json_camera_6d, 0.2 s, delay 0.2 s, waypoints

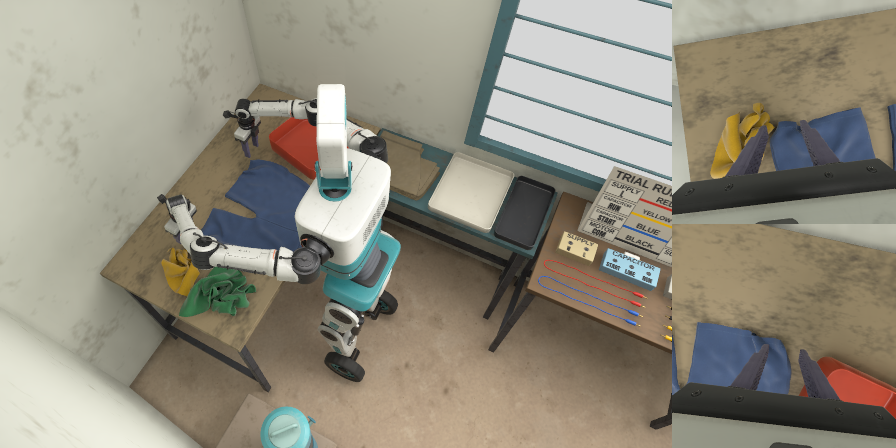R -367 -325 2202, -3 48 88, 44 -78 44, 56. L -595 38 1993, -17 41 90, 47 -76 44, 60. Base. Camera 2596, -4 -52 -85
{"right": {"position": [-0.367, -0.325, 2.202], "rotation": [-0.895, -0.403, 0.191, 0.444, -0.777, 0.445], "gripper": 0.056}, "left": {"position": [-0.595, 0.038, 1.993], "rotation": [-0.864, -0.500, 0.064, 0.474, -0.763, 0.439], "gripper": 0.060}, "base": [0.000, 0.000, 0.000]}

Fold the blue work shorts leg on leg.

{"right": {"position": [-0.325, -0.294, 2.222], "rotation": [-0.973, -0.217, 0.084, 0.230, -0.850, 0.474], "gripper": 0.046}, "left": {"position": [-0.569, 0.090, 2.001], "rotation": [-0.873, -0.472, 0.120, 0.474, -0.766, 0.435], "gripper": 0.046}, "base": [-0.001, 0.000, 0.000]}
